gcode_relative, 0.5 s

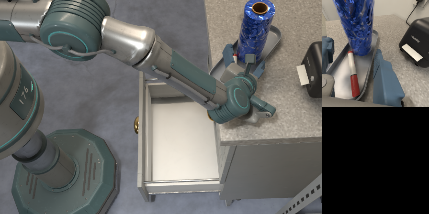R 844 50 936, 48 74 -47, 78 -60 -16, 90. Camera 618 -502 1721, -6 48 -87, 100 -2 -8

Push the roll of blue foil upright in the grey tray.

G91 G1 X8.6 Y3.8 Z-1.2 A2.6 B0.8 C-1.8 S90.0
